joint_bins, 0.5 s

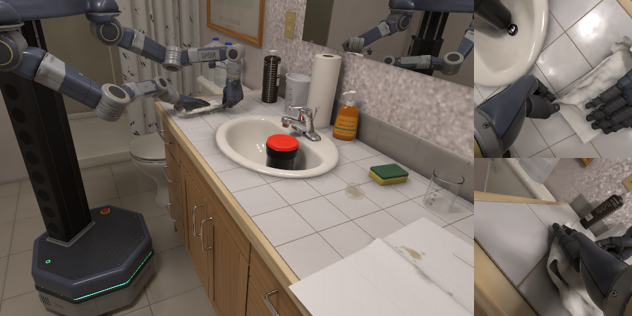R joints -38 57 -76 54 19 -40 44, 333 376 764, 17 19 -97, 39 89 25, 31, tips 56 104 74, 27 145 95, 5 153 102, -18 145 98, -40 123 85. L joints 51 65 -62 60 56 -102 -45, 483 424 828, -47 40 -79, -53 59 61, 0, tips 15 -40 125, 18 -53 126, 6 -44 64, -10 -41 57, -22 -41 52. Torso joints 518. Camera 967 -859 1324, -27 83 -49, 94 33 3

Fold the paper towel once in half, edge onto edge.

128 128 128 128 128 128 128 77 128 128 128 128 128 128 128 128 129 128 128 128 128 128 128 122 132 124 124 124 123 131 0 128 128 128 128 128 128 128 127 127 127 127 127 128 127 127 128
